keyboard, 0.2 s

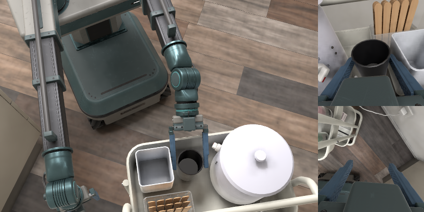R -230 1052 112, 0 100 0, -90 0 -44, 80. L 90 913 203, 6 42 -91, -100 0 -7, 77. Camera 1707, 0 92 38, 100 0 0

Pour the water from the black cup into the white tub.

L> s4
